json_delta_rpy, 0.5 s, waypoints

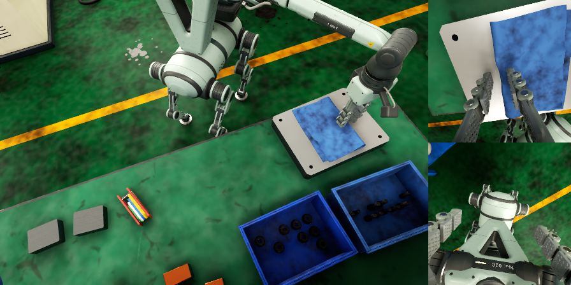R 332 28 1087, 0 0 -100, 0 -100 0, 116. L 420 718 917, 0 0 -100, 76 -65 0, 26. Camera 897 611 1544, -37 -28 -89, -44 89 -9

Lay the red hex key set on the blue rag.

{"right": {"position": {"x": 0.0, "y": 0.1, "z": 0.0}}, "left": {"position": {"x": 17.7, "y": -17.5, "z": 42.7}, "rotation": {"roll": 0.5, "pitch": -1.3, "yaw": -0.5}, "grip": 0.57}}
